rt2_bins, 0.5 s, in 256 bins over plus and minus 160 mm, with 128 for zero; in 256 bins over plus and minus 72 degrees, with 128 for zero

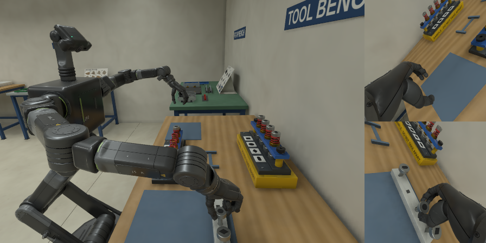R 647 -408 920, 0 0 -100, 82 57 0, 26, tips 15 25 124, 24 66 126, 7 66 125, -10 40 61, -21 39 55. L 456 417 1022, 0 0 -100, -96 29 0, 50, tips 15 -14 124, 24 -80 125, 6 -80 125, -10 -40 66, -21 -39 60. Base. Camera 591 -853 1359, -9 93 -35, 100 8 -4

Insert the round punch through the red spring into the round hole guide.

0 128 127 165 128 128 128 226 128 128 128 128 127 128 128 128 128 128 128 126 128 129 126 128 128 128 128 128 128 122 128 128 128 128 128 128 128 128 128 128 128 128 128 128 128 128 128 128
